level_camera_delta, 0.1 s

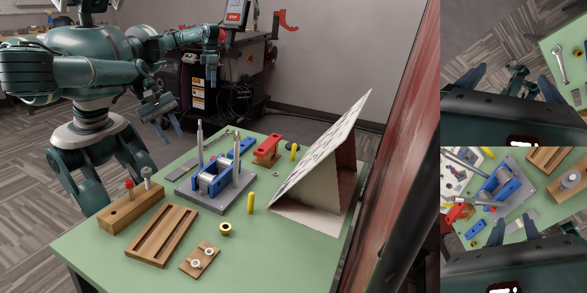R -137 374 730, 46 86 -20, -79 30 -54, 38. L -38 341 1214, 0 100 0, 22 0 -98, 110. Base. Camera 522, 1 49 87, 100 -1 0

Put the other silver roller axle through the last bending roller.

R489497486512511499500 B500500500
